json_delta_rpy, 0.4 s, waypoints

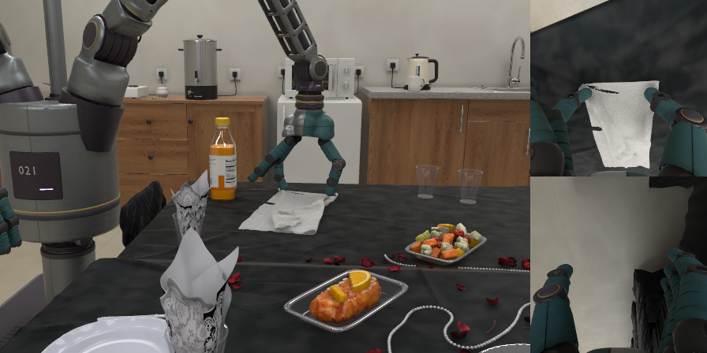R 742 125 49, 0 0 -100, 0 100 0, 202, tips 0 -119 232, 37 116 235, 0 116 235, -37 116 235. L 44 786 -9, 0 -1 -100, 29 96 -1, 117, tips 0 73 232, 37 -164 206, 0 -73 234, -37 -164 207. Camera 1581 775 364, -97 -7 -22, -8 100 0

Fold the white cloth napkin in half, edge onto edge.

{"right": {"rotation": {"roll": 0.0, "pitch": -0.1, "yaw": 0.0}}, "left": {"position": {"x": 0.9, "y": 0.9, "z": -1.8}, "rotation": {"roll": -0.1, "pitch": 0.0, "yaw": 0.0}, "grip": 0.57, "thumb": {"thumb_x": 0.0, "thumb_y": -1.4, "thumb_z": 0.1}, "index": {"index_x": 0.0, "index_y": 3.0, "index_z": 3.0}, "middle": {"middle_x": 0.0, "middle_y": 6.9, "middle_z": 0.0}, "ring": {"ring_x": 0.0, "ring_y": 4.3, "ring_z": 3.4}}}
